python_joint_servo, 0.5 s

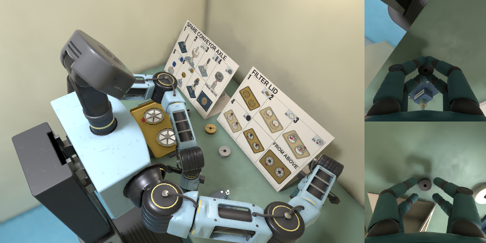R joints 80 48 -95 60 -89 75 6, 566 -388 39, 0 1 -100, -99 -11 0, 31, tips 19 -23 131, 19 23 131, -19 23 131, -19 -23 131. L joints 73 -9 -99 101 -108 87 148, 241 -133 54, 0 -1 -100, 81 59 0, 0, tips 19 6 129, 19 -5 130, -19 -5 129, -19 8 130. Torso joints 750. Base. Camera -19 -445 967, 36 51 -78, 82 -58 0
right.servo_j([1.390, 0.843, -1.661, 1.053, -1.561, 1.310, 0.104])
right.gripper.move(0.031)
right.move_thumb(0.019, -0.023, 0.131)
right.move_index(0.019, 0.023, 0.131)
right.move_middle(-0.019, 0.023, 0.131)
right.move_ring(-0.019, -0.023, 0.131)
left.servo_j([1.276, -0.163, -1.720, 1.755, -1.886, 1.522, 2.577])
left.gripper.move(0.000)
left.move_thumb(0.019, 0.006, 0.129)
left.move_index(0.019, -0.005, 0.130)
left.move_middle(-0.019, -0.005, 0.129)
left.move_ring(-0.019, 0.008, 0.130)
torso.move(0.750)
base.move(0.000, 0.000, 0.000)

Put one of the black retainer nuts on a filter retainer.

right.servo_j([1.392, 0.847, -1.661, 1.058, -1.560, 1.311, 0.104])
right.move_thumb(0.019, -0.024, 0.131)
right.move_ring(-0.019, -0.022, 0.130)
left.servo_j([1.368, 0.450, -1.736, 2.247, -1.873, 1.488, 2.455])
left.move_thumb(0.019, 0.000, 0.126)
left.move_index(0.019, 0.009, 0.122)
left.move_middle(-0.019, 0.006, 0.123)
left.move_ring(-0.019, -0.006, 0.123)
torso.move(0.749)
